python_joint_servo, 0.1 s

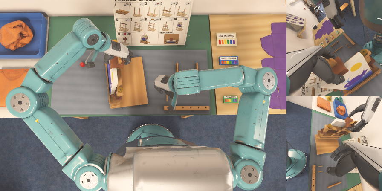R joints 95 19 -68 118 88 -99 50, 325 -20 380, -23 -26 -94, 63 70 -35, 32, tips 15 24 124, 24 71 125, 6 71 125. L joints 109 45 -91 93 116 -79 -34, 460 183 385, -4 21 -98, -11 97 21, 61, tips 16 -9 125, 24 -85 126, 6 -84 126. Torso joints 387. Base. Camera 178 80 1154, 18 -1 -98, -1 -100 0
right.servo_j([1.658, 0.333, -1.185, 2.065, 1.540, -1.725, 0.876])
right.gripper.move(0.032)
right.move_thumb(0.015, 0.024, 0.124)
right.move_index(0.024, 0.071, 0.125)
right.move_middle(0.006, 0.071, 0.125)
left.servo_j([1.908, 0.789, -1.588, 1.631, 2.026, -1.381, -0.594])
left.gripper.move(0.061)
left.move_thumb(0.016, -0.009, 0.125)
left.move_index(0.024, -0.085, 0.126)
left.move_middle(0.006, -0.084, 0.126)
torso.move(0.387)
base.move(0.000, 0.000, 0.000)

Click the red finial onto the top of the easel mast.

right.gripper.move(0.033)
right.move_middle(0.006, 0.070, 0.125)
left.gripper.move(0.064)
left.move_thumb(0.015, -0.007, 0.125)
left.move_index(0.024, -0.086, 0.126)
left.move_middle(0.006, -0.086, 0.126)
